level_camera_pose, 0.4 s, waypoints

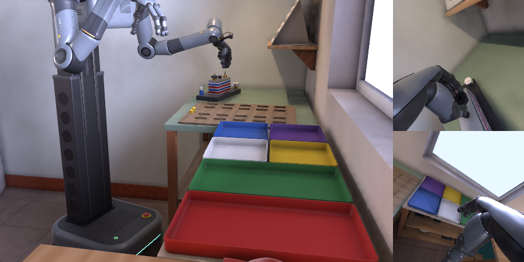R -154 37 1277, 0 100 0, 88 0 -48, 96, tips 17 -13 122, 29 106 123, 6 107 125, -18 107 121. L 150 229 2032, 1 100 -1, -45 0 -89, 23, tips 17 -26 123, 25 -68 125, 6 -65 124, -14 -43 56. Base. Camera 1198, 0 28 96, 100 0 0
R461509569500600500588500452096t500500500i500500500m500500500r500500500 L537557758501600499455500411023t500500500i500500500m500500500r500500500 B500500500

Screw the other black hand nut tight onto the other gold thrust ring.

R462509569 L539556767501600499484500401009t502483495i499512496m500504498
